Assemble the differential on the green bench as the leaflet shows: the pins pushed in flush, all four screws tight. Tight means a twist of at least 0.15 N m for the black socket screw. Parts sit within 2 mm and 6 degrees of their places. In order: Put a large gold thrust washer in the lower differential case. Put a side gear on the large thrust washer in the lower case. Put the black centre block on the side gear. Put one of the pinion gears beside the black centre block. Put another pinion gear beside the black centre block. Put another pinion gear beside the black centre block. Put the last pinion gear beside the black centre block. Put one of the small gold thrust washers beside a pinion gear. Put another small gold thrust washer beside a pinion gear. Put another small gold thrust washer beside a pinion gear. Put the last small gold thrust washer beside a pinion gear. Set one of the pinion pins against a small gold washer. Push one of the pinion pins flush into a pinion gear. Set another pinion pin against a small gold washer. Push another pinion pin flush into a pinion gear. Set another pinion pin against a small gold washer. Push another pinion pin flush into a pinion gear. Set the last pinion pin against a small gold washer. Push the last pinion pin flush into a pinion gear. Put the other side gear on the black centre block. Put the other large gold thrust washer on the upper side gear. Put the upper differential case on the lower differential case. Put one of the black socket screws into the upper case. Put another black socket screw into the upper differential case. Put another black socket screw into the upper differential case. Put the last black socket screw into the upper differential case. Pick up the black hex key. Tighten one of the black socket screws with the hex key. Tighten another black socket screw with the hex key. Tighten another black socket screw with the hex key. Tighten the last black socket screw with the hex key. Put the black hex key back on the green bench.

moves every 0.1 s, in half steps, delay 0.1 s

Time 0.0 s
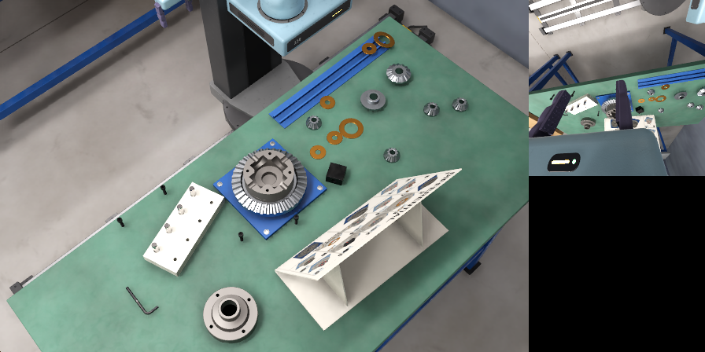C560 R435790540500600500575500566072e482726605

hold
B500497500
B500488500
B500476500
B500464500
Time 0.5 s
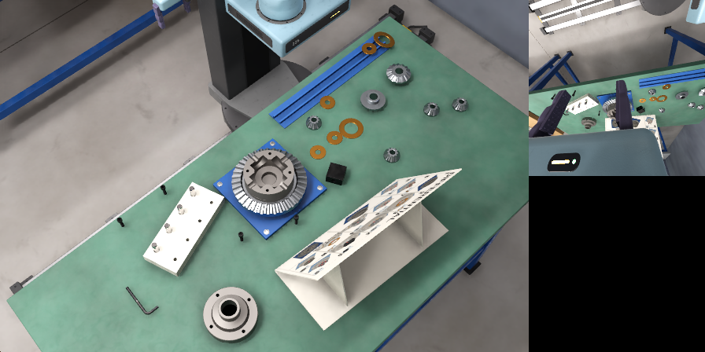C560 R431790537500600500575500566072e478726602

B500455500
B500447500
B500442500
B500438500
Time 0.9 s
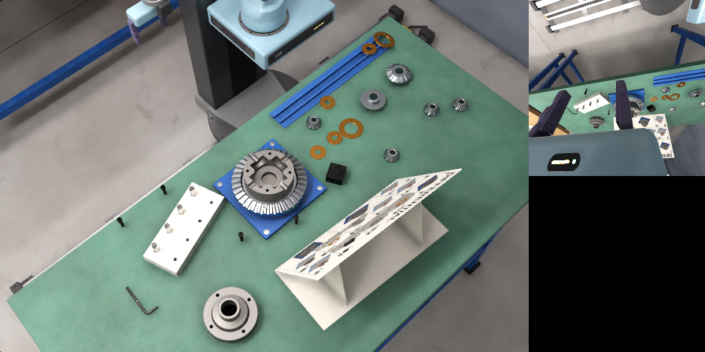C560 R414790522500600500575500566072e461726587

B500437500
B500439500
B500444500
B500451500
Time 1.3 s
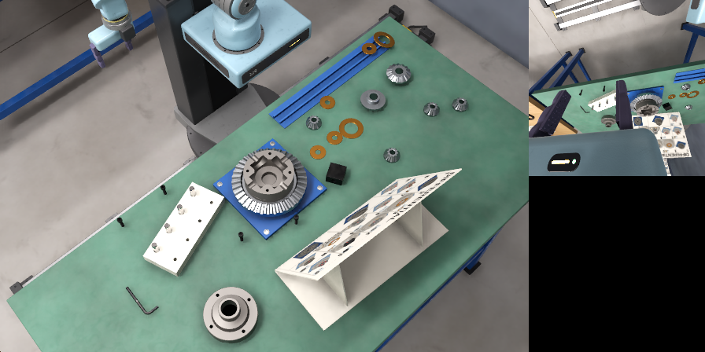C560 R396791506500600500575500566072e446726573

B500460500
B500469500
B500480500
B500491500
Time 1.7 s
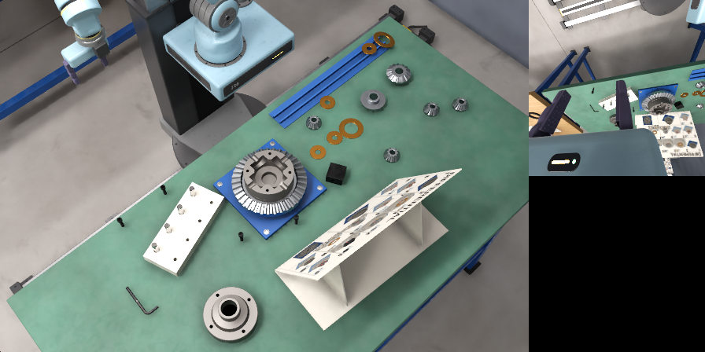C560 R383791495500600500575500566072e432726561

hold
hold
hold
hold
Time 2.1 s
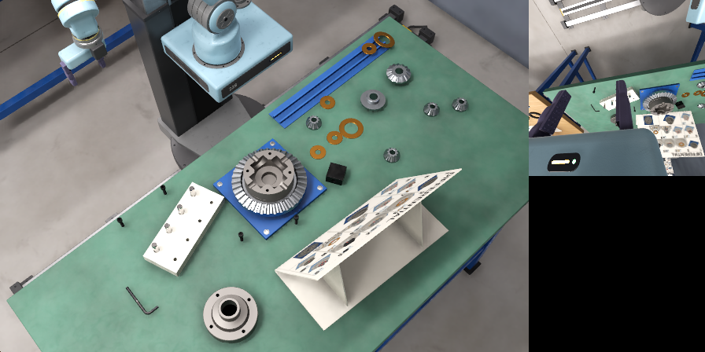C560 R383790494500600500575500566072e430726560

R506502496
R515506491
R525510488
R533512486
R539514481502500502500
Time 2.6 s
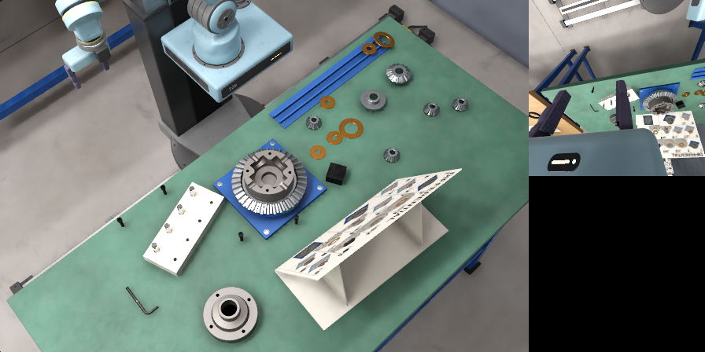C560 R387792492500600500575500566072e431725559

R546516477
R554520470
R561524466
R565526464502500502500
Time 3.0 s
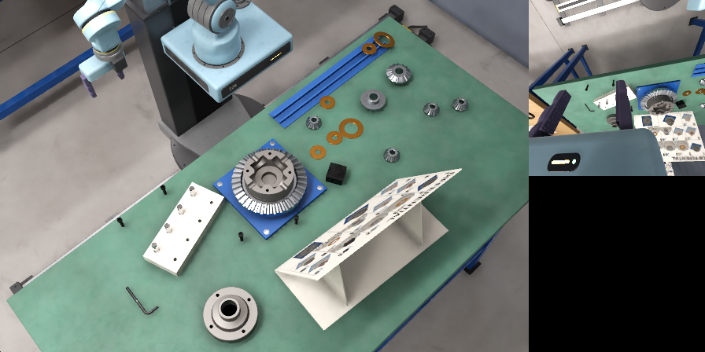C560 R398796486499600501575500566072e432726557

R567524465
R566520467
R566520467502500500500
R565520464
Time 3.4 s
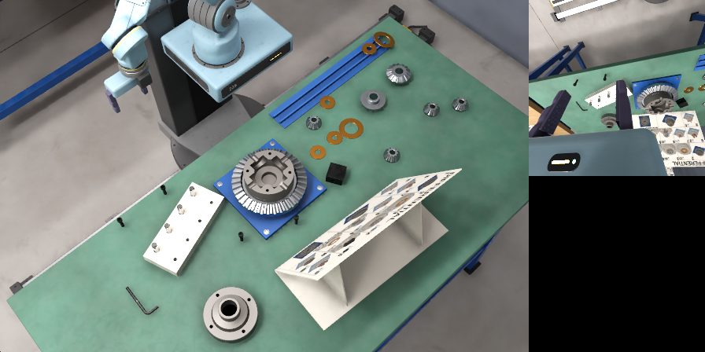C560 R412801479498600502575500566072e434727552

R565522462502500502500
R565524464
R566524467
R560524468502500500500
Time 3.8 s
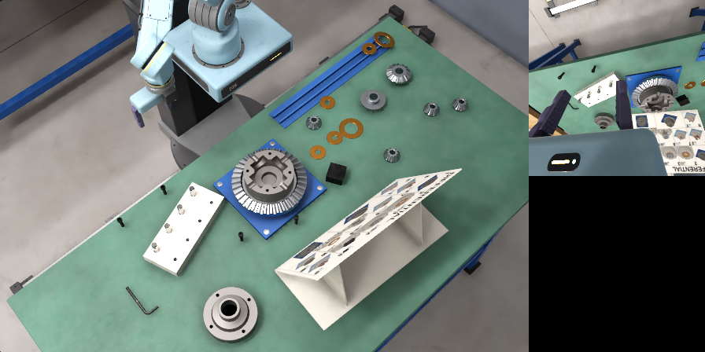C560 R427806470497600504575500566072e434729545

R561524466502500502500
R560524468e501516460
R562522470
R560524472502500500500
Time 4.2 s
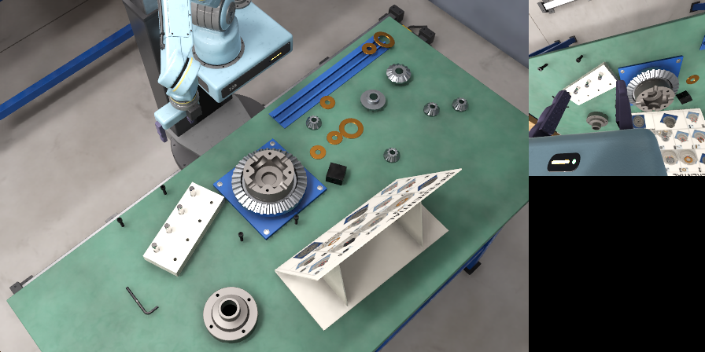C560 R440812463496600504575500566072e435732536

R560526472
R552524474502500502500
R546520475
R542514479
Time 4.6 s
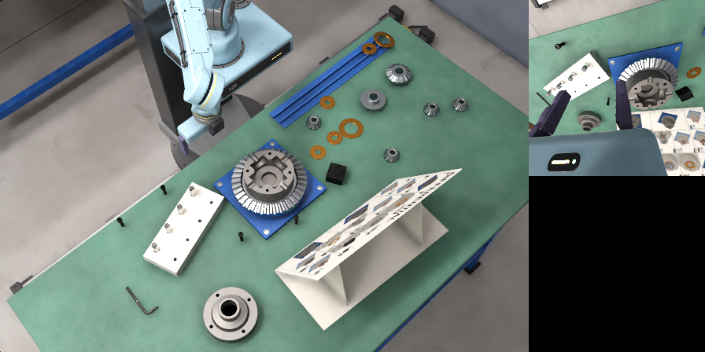C560 R453817457495600506575500566072e438736527

R535508482
R525506488500500500500
R517508491
R508504497
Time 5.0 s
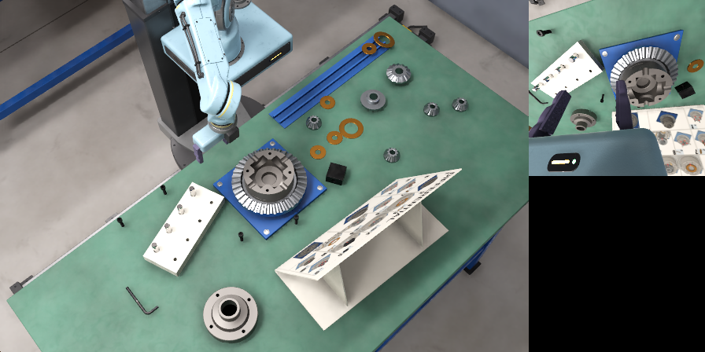C560 R459819454494600506575500566072e441738523

hold
hold
R500500500
R502500498
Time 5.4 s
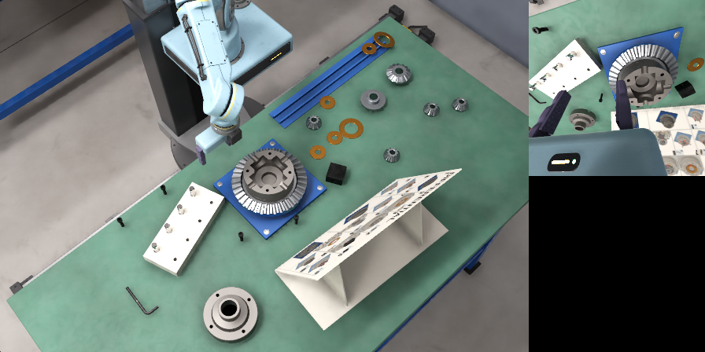C560 R460819453494600506575500566072e441738523

R508498495498500498500
R519496489494500496500
R529490484492500493500
R536488478489500491500
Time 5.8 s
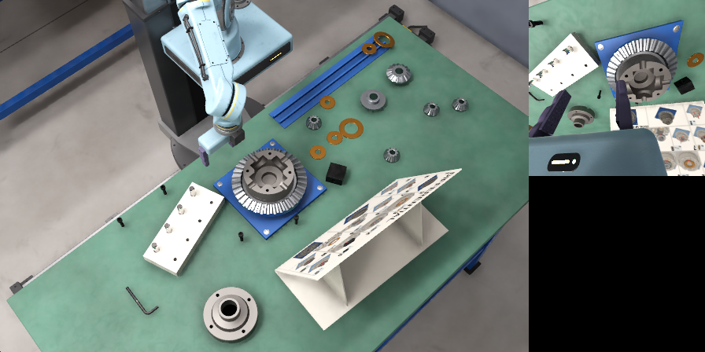C560 R463818452497600504575500566072e441738522

R544486475487500487500
R554484476485500485500
R560480472481500483500
R564474468477500482500
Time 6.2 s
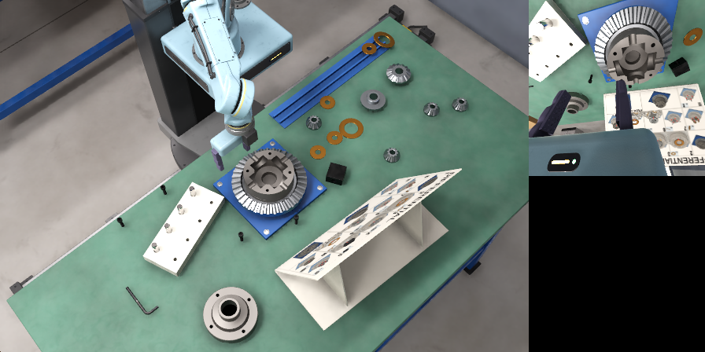C560 R476814445508599491575500566072e443739522

R564472466477500482500
R567472465479500481500
R563476466481500481500
R554480468483500485500
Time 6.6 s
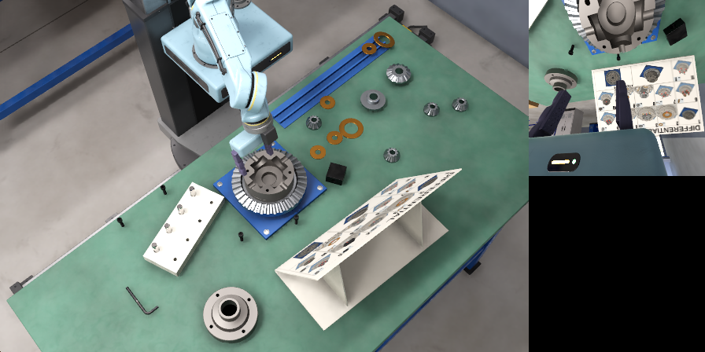C560 R490809438522595476575500566072e445739521

R544484475487500487500
R535486482489500489500e499504492
R527490486491500491500
R519494489492500493500
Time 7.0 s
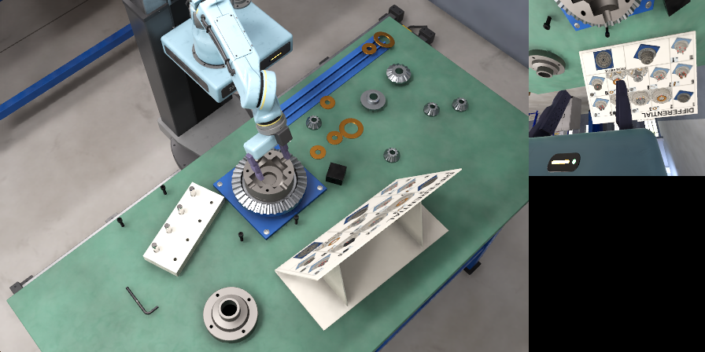C560 R497806433528590468575500566072e446740520

R510498495
hold
hold
R504502506502500502500
R511506515502498502500
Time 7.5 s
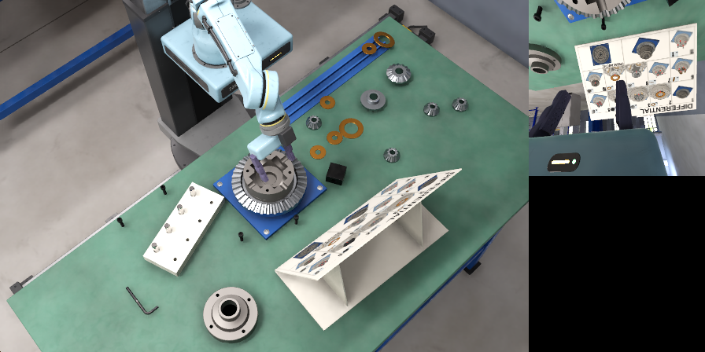C560 R499805432530589466575500566072e446740520

R516508523502496502500
R520508531504496504496
R525510542506496506500
R529512548506496506494
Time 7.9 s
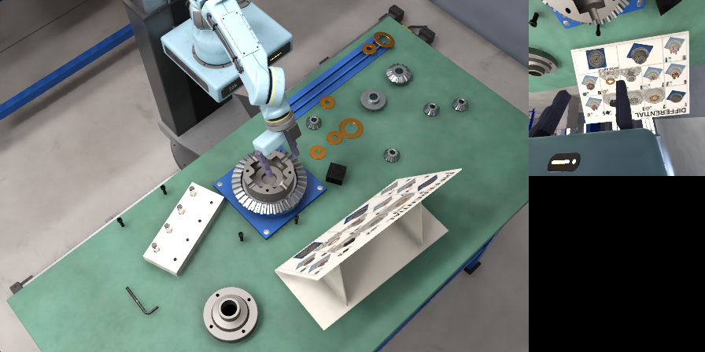C560 R503807437529590468573500568072e448739521

R532514554506494506500
R536516561505492508500
R542518565507492509500
R546518565507494509495
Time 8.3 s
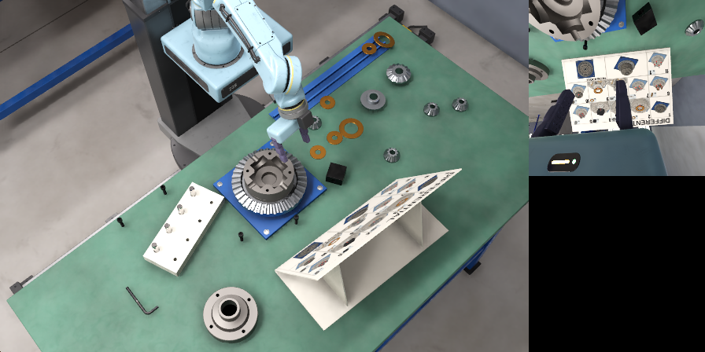C560 R511810451525593474570501572066e453736527

R544518565507492509500
R539518567507492509500
R538518565507492509500
R540520565507492509496
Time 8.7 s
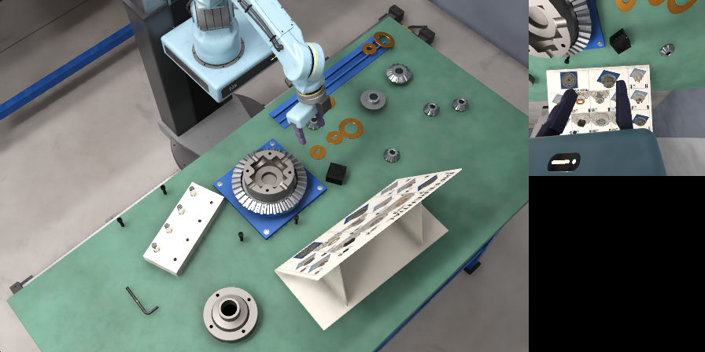C560 R519814464520596480566502575061e458735530

R537520567507494509500
R537516569507494509497
R537516567507492509500
R538516565507492509500e522504502
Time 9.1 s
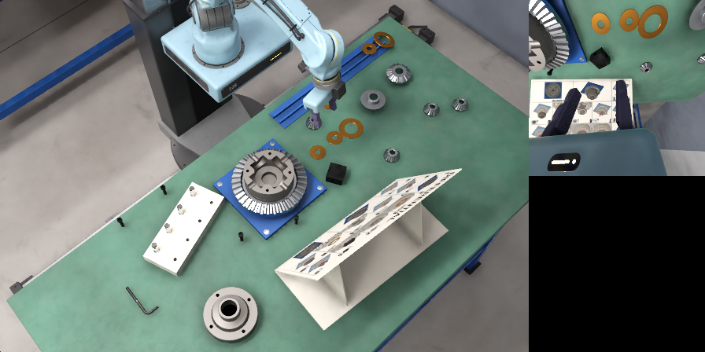C560 R529818480514598487561502579054e464734534

R537516567507492509500
R535518567507492509495
R534518564505490510500
R534518564505490510500
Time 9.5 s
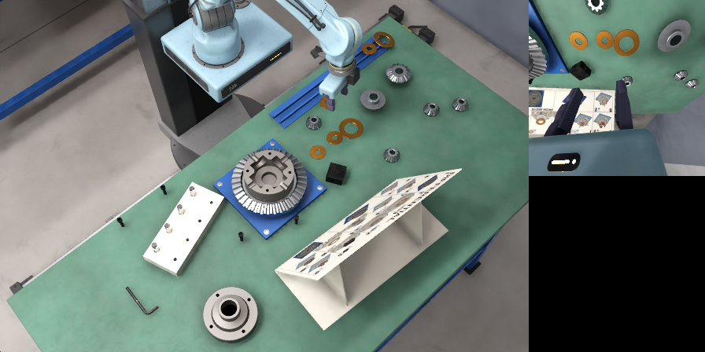C560 R537822495508599493556501583049e470735534

R535518567503490510500
R535520571501488510497
R533518570501486508500
R531516568501488508500
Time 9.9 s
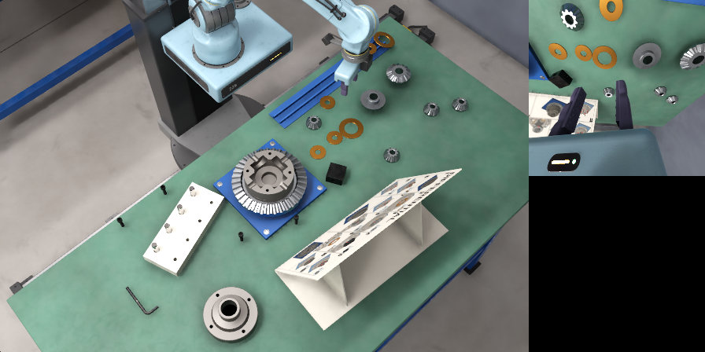C560 R545826510501600495549504587046e478737537

R529514568499488510500
R529512568499486510496
R531512568501486510500
R531516568501488510500
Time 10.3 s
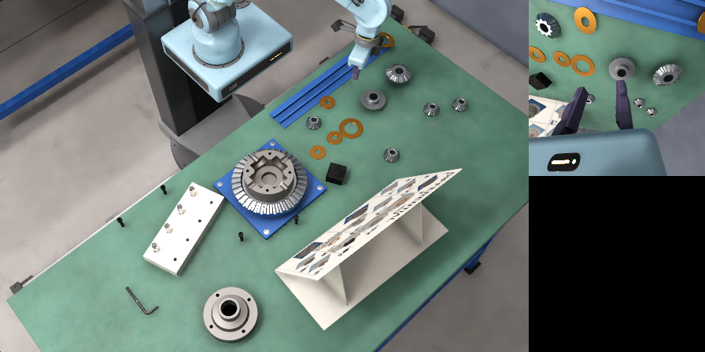C560 R552829525494600495539507592042e486739540

R531516568499488510500
R529514566499486510496e541520509
R531514566501486510500
R531518568501488510500
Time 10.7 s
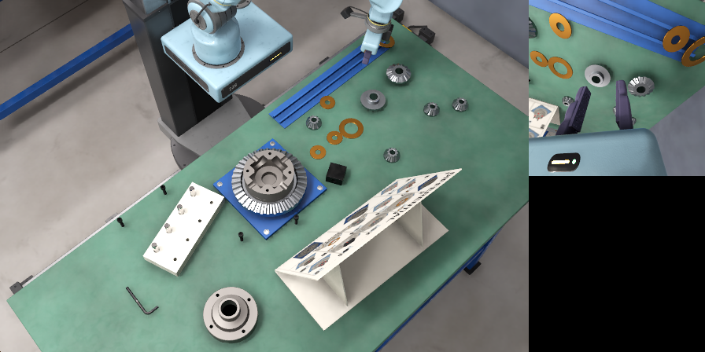C560 R559833540487599494529510595038e495743542

R531518570499488510500
R529516566499486508496
R531518566501486508500
R531518566501488510500
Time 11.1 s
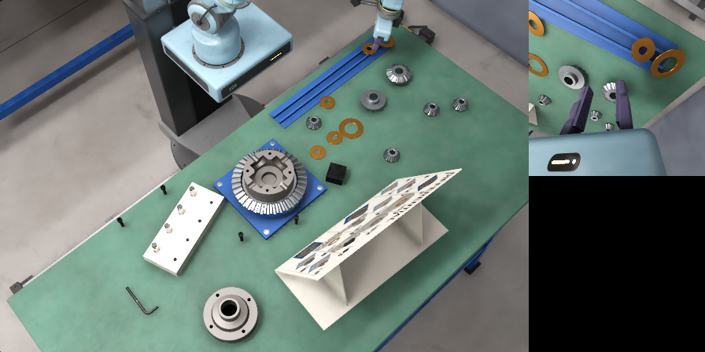C560 R566836555480598492519511598034e506749548

R533516568499488510500
R535512571499488510497
R531514568501488510507
R526520558501488508500
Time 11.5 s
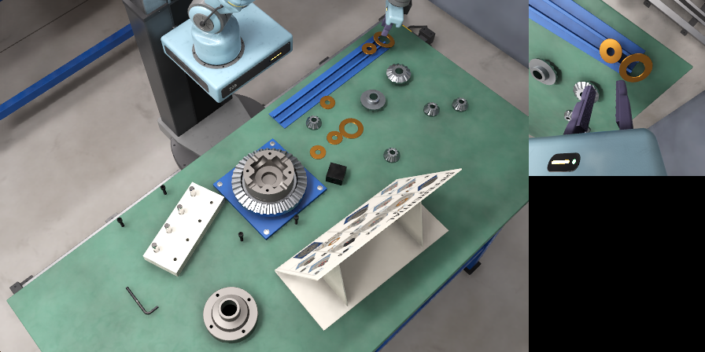C560 R573840570473596490508512599031e517756555

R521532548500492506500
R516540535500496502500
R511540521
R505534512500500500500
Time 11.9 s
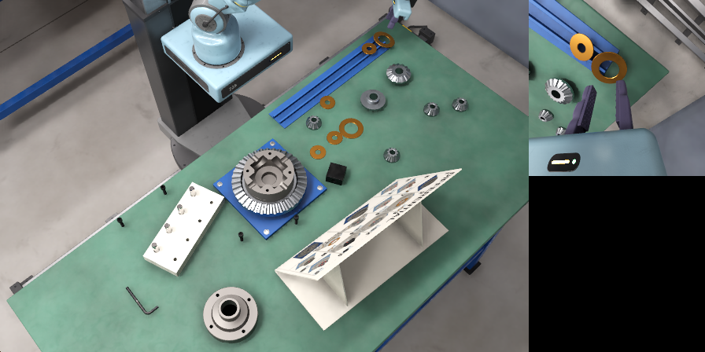C560 R578847580470595489503512599031e524763560

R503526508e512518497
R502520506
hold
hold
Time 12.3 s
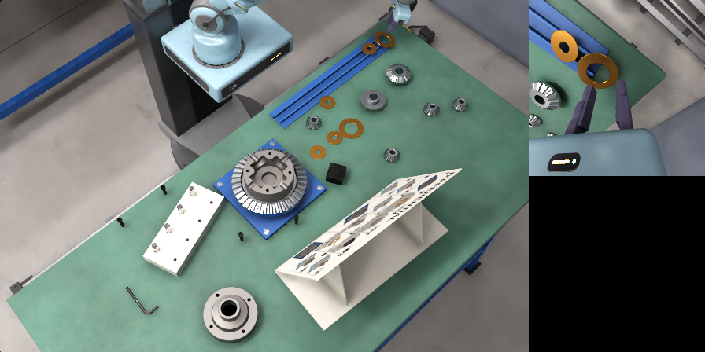C560 R578852581470595489503512599031e526766560

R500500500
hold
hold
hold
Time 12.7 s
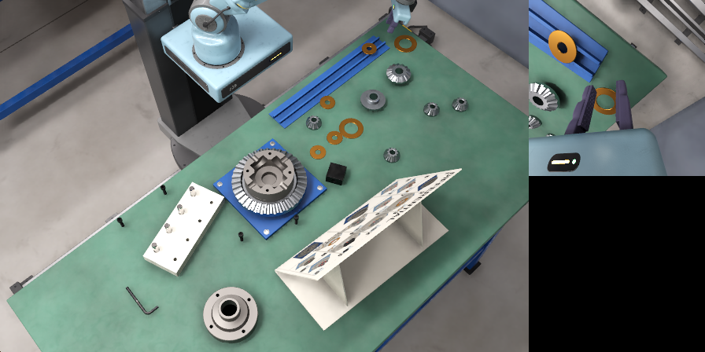C560 R578852582470595489503512599031e526766560

R510502499502500494503
R522506496505498488497
R530510494507498480500
R539512493510500477494
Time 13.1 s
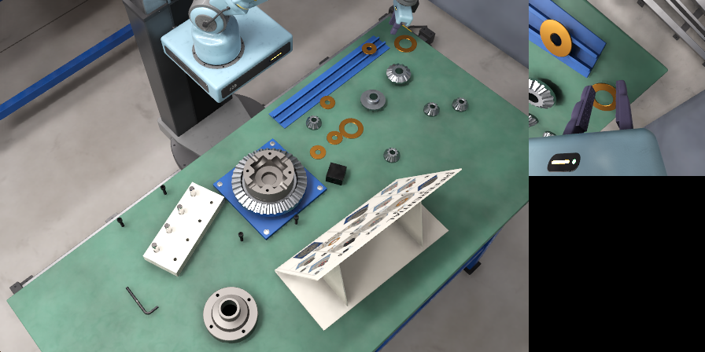C560 R581853581476597491502510599029e526766559

R543508493512498473500
R543510493510498473500
R530518494508500478500
R518526495505500486500
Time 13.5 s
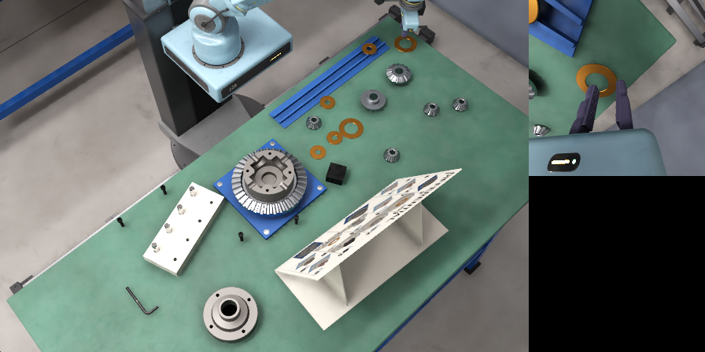C560 R591857579497600499503501600026e526767553

R508526497
R502520498
R500512500
hold
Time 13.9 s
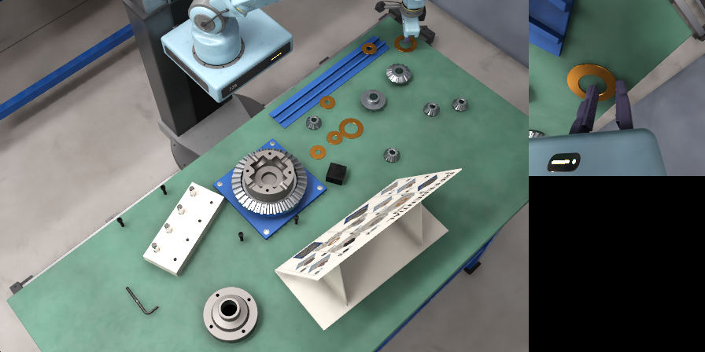C560 R592861579500600500503500600026e527769552

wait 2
R502500500
R502500502
R502502504
hold
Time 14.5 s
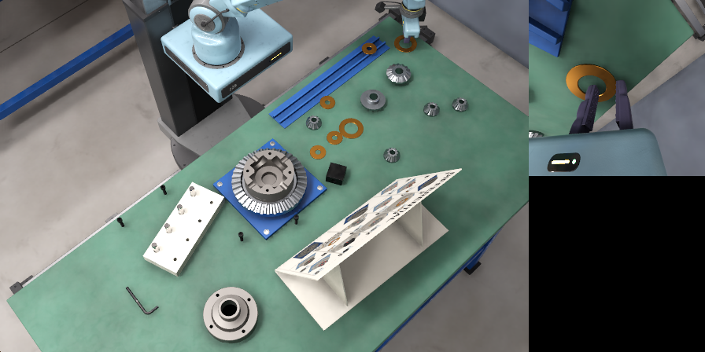C560 R592861579500600500503500600026e527769552

R500504502
R500504500
hold
R500502500
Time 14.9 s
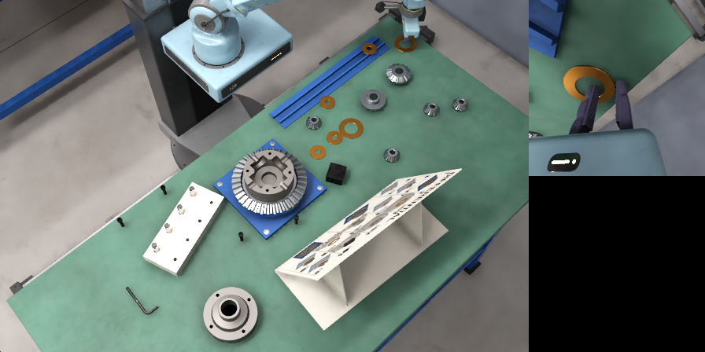C560 R592862579500600500503500600026e527770553

hold
R500504500
hold
R500500500
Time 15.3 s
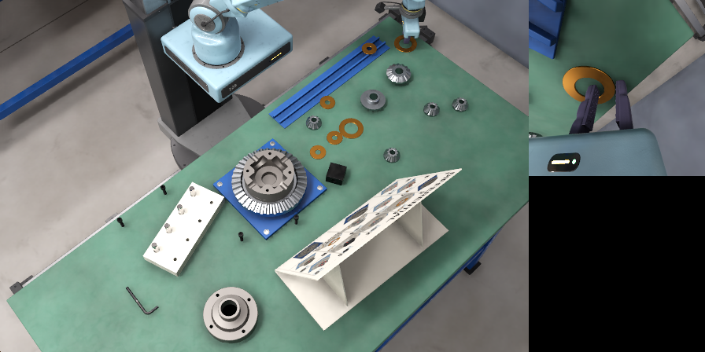C560 R592862579500600500503500600026e527770553

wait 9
R500502500
hold
hold
hold
hold
hold
hold
hold
R500502500500500500495
hold
hold
hold
R500502500500500500496
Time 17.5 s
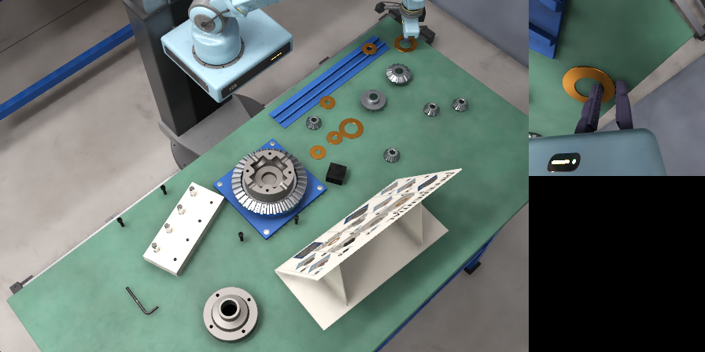C560 R592862579500600500503500600021e527770553

hold
hold
hold
R500502500500500500492
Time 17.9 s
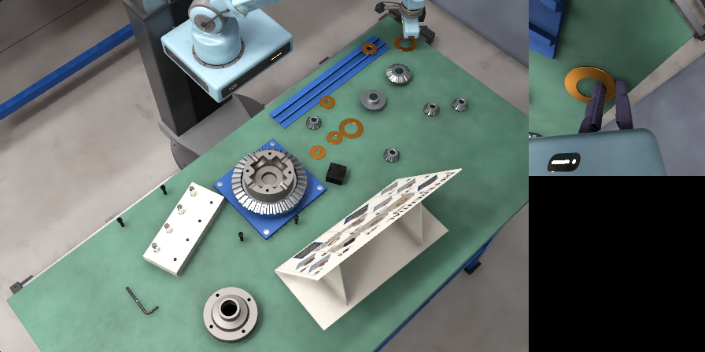C560 R592862579500600500503500600018e527770553

hold
hold
R500502500500500500504
hold
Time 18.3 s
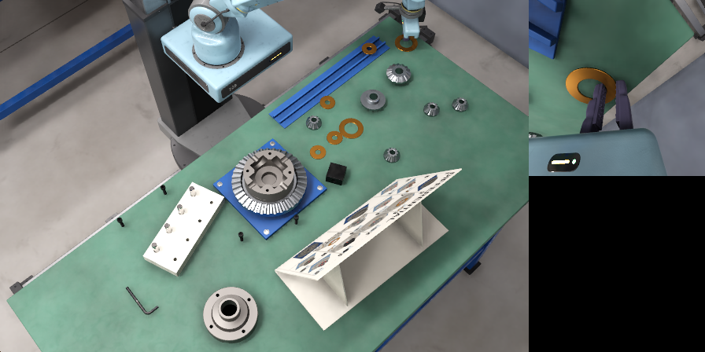C560 R592862579500600500503500600016e527770553

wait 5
R500496500
R500490500
R498484500
R498482498
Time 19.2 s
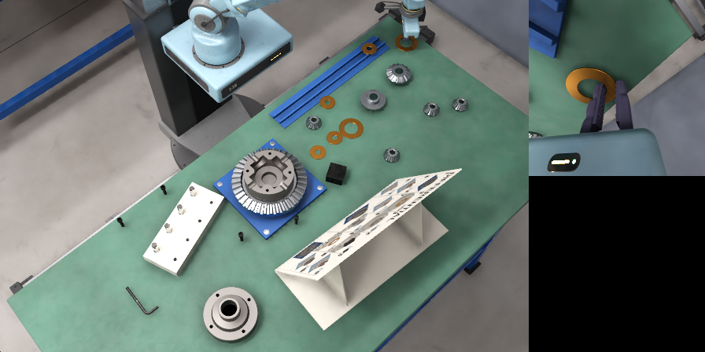C560 R592861579500600500503500600016e527769553

R498482498
R498482500
R498486500
R498490500
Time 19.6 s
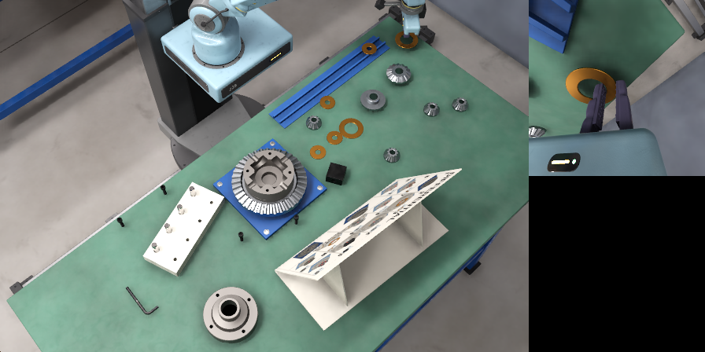C560 R592858579500600500503500600016e525767553

hold
hold
hold
R498496494
R497492490
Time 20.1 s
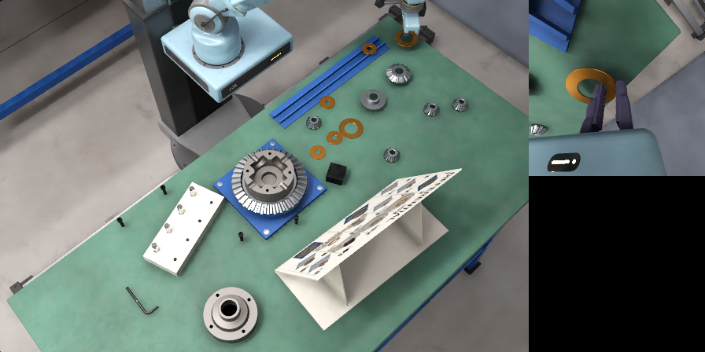C560 R591856579500600500503500600016e525766553

R493486485500502500500
R491484481500504500500
R488480475500504500500
R486478473500506500500
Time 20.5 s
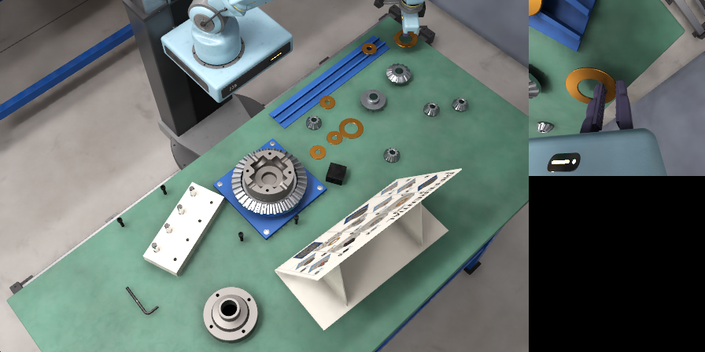C560 R590854576500600500504500600016e523764551

R480472469500506500500
R478466464500506502500
R475460460500508502500
R471456458500508500500
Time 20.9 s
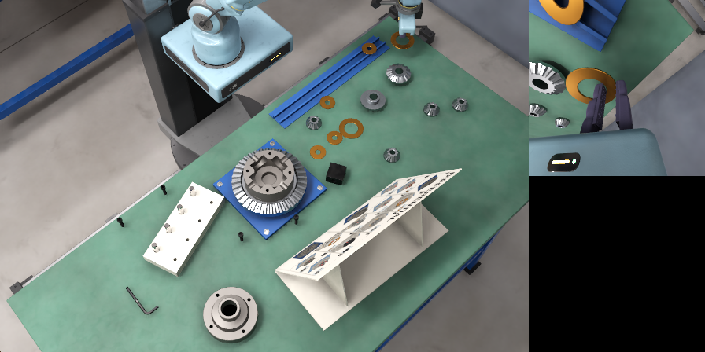C560 R586848569500600500509500600016e517759548

R469454454500508500500
R467456450500510500500
R468466448500510500500
R464474447500508502500e460478475
